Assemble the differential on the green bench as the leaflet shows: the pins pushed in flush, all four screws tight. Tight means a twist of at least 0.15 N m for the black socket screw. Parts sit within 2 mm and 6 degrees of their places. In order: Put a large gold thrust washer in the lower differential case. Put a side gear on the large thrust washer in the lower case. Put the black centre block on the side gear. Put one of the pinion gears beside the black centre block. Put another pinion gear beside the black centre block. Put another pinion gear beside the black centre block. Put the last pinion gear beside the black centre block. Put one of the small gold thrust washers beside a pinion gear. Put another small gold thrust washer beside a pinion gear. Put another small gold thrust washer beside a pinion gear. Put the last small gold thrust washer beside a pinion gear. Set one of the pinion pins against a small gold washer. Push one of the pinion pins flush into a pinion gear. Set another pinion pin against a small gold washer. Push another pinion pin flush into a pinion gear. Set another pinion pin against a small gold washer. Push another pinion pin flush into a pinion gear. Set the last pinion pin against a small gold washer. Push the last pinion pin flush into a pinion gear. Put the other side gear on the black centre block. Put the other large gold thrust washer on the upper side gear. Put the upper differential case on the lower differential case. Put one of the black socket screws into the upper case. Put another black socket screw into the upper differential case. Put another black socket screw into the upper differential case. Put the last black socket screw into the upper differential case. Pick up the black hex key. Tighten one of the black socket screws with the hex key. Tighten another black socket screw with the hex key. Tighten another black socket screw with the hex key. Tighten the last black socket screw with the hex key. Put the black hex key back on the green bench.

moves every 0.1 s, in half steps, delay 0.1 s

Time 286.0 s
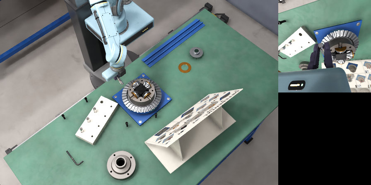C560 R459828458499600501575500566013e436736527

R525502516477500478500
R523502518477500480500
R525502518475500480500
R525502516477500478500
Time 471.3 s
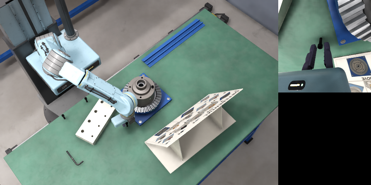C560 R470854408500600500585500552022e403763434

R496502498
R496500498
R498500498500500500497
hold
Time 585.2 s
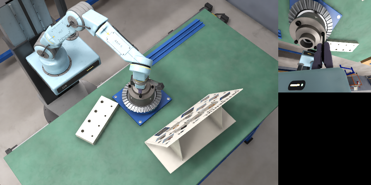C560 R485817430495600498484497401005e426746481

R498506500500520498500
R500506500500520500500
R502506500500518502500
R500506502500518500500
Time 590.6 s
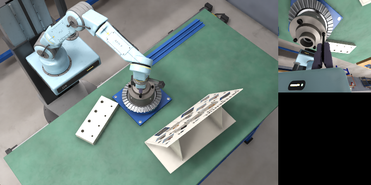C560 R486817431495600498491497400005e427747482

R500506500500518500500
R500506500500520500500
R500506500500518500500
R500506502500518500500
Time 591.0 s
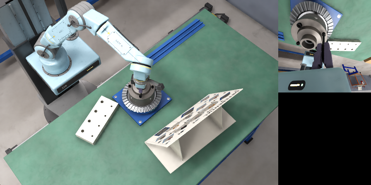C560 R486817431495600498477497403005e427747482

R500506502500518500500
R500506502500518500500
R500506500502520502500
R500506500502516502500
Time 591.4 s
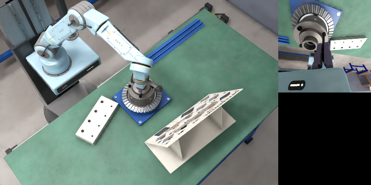C560 R486817431495600499464497407005e428747483

R500504500
hold
R500502500500500500500
hold
R502500500
R502498500
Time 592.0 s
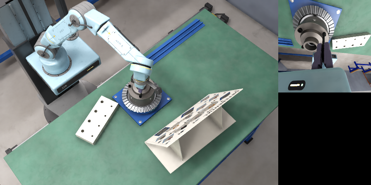C560 R486817431495600500459497409005e428747483

hold
hold
R500500498
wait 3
R500504500
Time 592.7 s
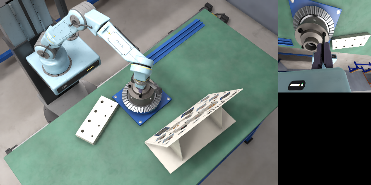C560 R486817431495600500459497409005e428747483

R500506500
R500506500
R500506502500496500500
R500506500500488500500
R500506500500484500500
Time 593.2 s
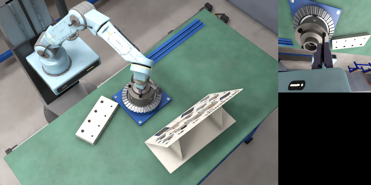C560 R486817431495600499460497408005e428747483

R502506500500482502500
R502506500500480502500
R500506500500482500500
R500506500500482500500
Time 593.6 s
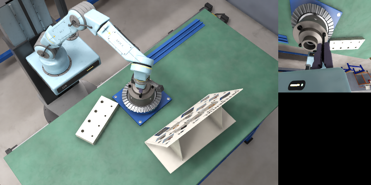C560 R486817431495600498475497403005e427747483

R500506500500482500500
R500506498502482500500
R498506498500482500500
R500506498500480502500
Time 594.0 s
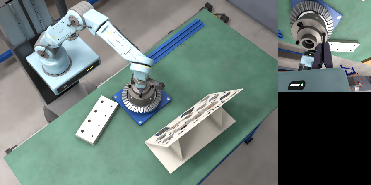C560 R486817431496600498488498401005e427747482

R500506500500480502500
R500506500500486500500
R500504500500494500500
hold
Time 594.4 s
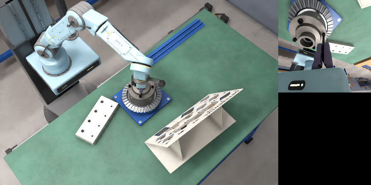C560 R486817431496600497499497400005e426746482

R500502500
hold
R498500498
R498500496
hold
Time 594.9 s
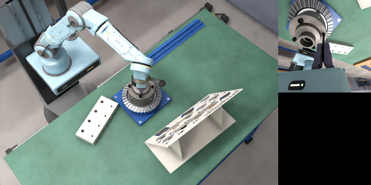C560 R486817431496600498500498400005e426746481

R500500496
hold
hold
hold
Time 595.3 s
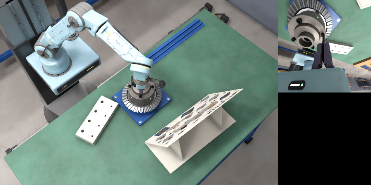C560 R486817430496600498500498400005e427747481

R500502502
R500504502
R502506500
R502506500
R502506500500504500500
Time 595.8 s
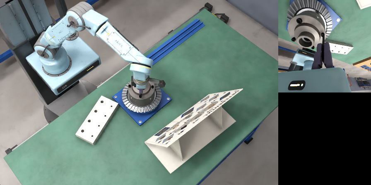C560 R486817430496600497500497400005e427747481

R500506502500512500500
R500506502500516500500
R500504502500518500500
R500506502500518500500
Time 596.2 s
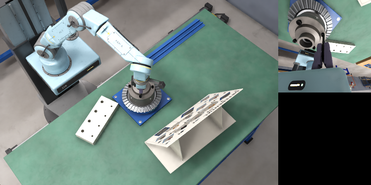C560 R486817430495600497491497400005e427747482

R500506500502518500500
R500506500502518500500
R502506500500520500500
R502506500500520500500
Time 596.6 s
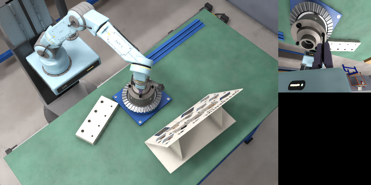C560 R486817430495600499477498403005e428747482

R502504502500518500500
R502504500500518500500
R502506502500518500500
R500504500500514500500
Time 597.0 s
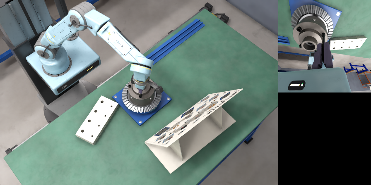C560 R486817430495600499464497407005e428748483

hold
R500502502500502500500
hold
R500500500
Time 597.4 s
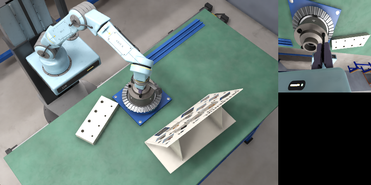C560 R486817430495600499459497409005e428748483

hold
hold
R502498498
hold
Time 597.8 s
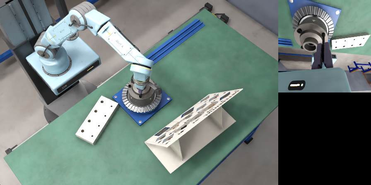C560 R486817430495600499459497409005e429748483

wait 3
R500502500
R500504500
R500506502
R500506502
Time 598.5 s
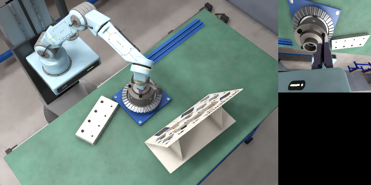C560 R486817430495600499459497409005e429748483

R500506502500496500500
R500506500502488500500
R500506498502484500500
R500506500500482502500
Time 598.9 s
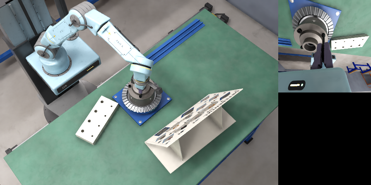C560 R486817430495600499465497407005e428748482

R500504500500482502500
R498506500500482500500
R498506498500482500500
R500504498500482502500
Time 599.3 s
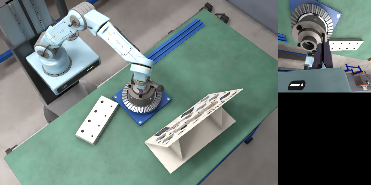C560 R486817430496600498478497403005e427747482

R500504498500482502500
R500506498500480500500
R500506500500480500500
R502506500500482502500
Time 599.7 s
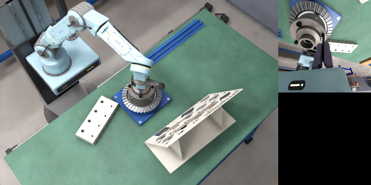C560 R486817430496600498490498401005e427747482

R500504500500486502500
hold
R500502500
hold
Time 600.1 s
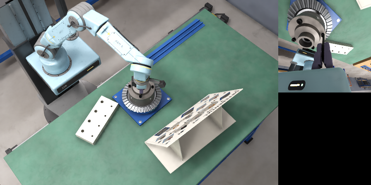C560 R486817430496600498500498400005e427747481

R498500500
hold
R496500498
R496500498
R496500500
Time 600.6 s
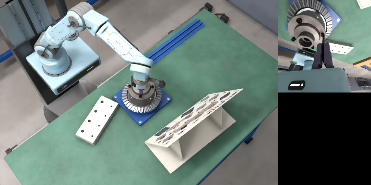C560 R486817430495600498500498400005e427747481

R498500500
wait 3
R500504500
R502506500
hold
R502508502500504500500
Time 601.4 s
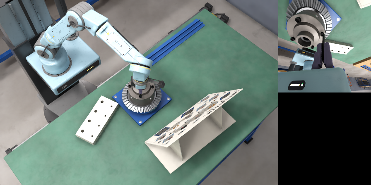C560 R485817430495600498500497400005e427747481

R502506502500512500500
R500506502500516500500
R500506500500518500500
R500506500500518500500
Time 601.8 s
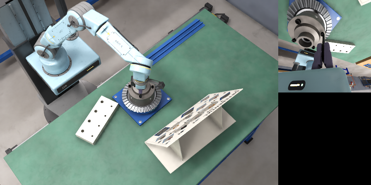C560 R485817430495600498493497400005e427747482

R500506502500518500500
R500506502500520500500
R502504502500520500500
R502506500500518500500
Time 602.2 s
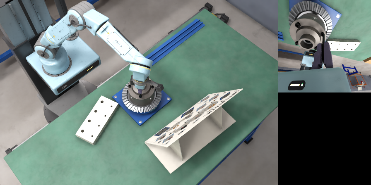C560 R485817430495600498478497402005e427747483

R500506500500518500500
R500504500500518500500
R500504500500518500500
R502504500500514500500
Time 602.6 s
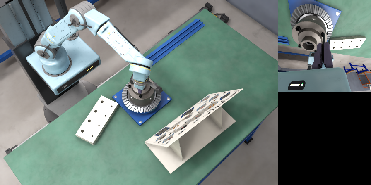C560 R485817430495600499464497407005e428747483

hold
R502502500500502500500
hold
R500500502
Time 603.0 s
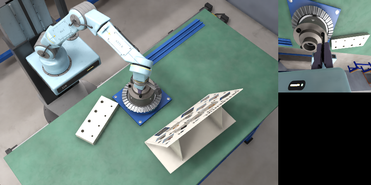C560 R485817430494600499459497409005e429748483

hold
hold
R500498502
hold
hold
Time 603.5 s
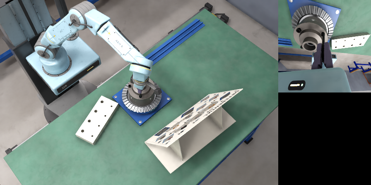C560 R485817430495600499459497409005e428747483

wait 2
R500502500
R500504500
R500506500
hold
R500506500500496500500
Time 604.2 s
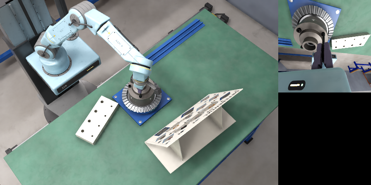C560 R485817430495600499459497409005e428747483

R500506500500488500500
R500506500500484500500
R500506498502482500500
R502506498502482502500
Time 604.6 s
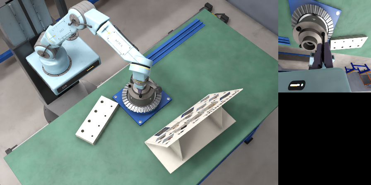C560 R485817430495600498466497406005e428747483

R502506498500482502500
R500506498500482500500
R500506500500482500500
R500506500500482500500
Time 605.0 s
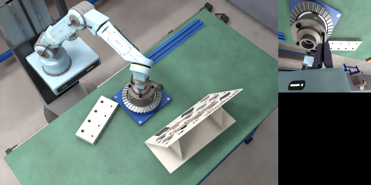C560 R485817430495600499481498402005e427747483

R498506500500482500500
R498506498500480500500
R500506498500480502500
R500504500500486502500
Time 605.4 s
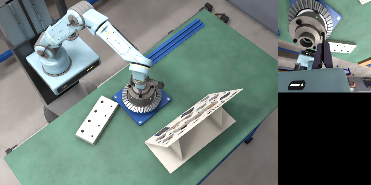C560 R485817430496600498493497400005e427746482

hold
hold
R500502500
hold
R498500500
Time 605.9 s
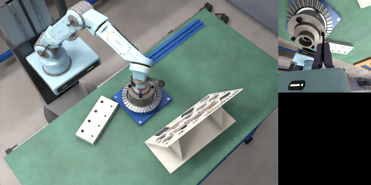C560 R485817430495600497500497400005e427746482

hold
R498500500
R498500500
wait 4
R500504502
R502506502
hold
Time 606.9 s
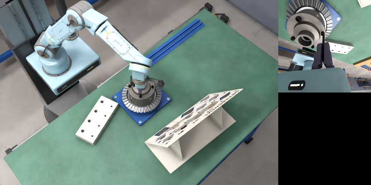C560 R485817430496600497500497400005e426746482

R502506502500504500500
R502506500500510500500
R500506500502516500500
R500506500502518500500
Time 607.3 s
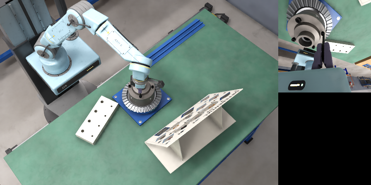C560 R485817430495600498492497400005e427746483

R500506500500518500500
R500506500500518500500
R500506500500520500500
R500506500500520500500
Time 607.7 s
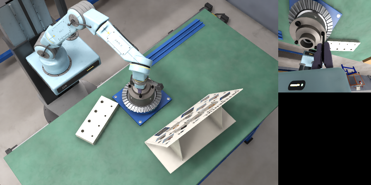C560 R485817430495600498481497402005e427747483

R502506500500518500500
R502506500500518500500
R500506500500518500500
R500506502500518500500
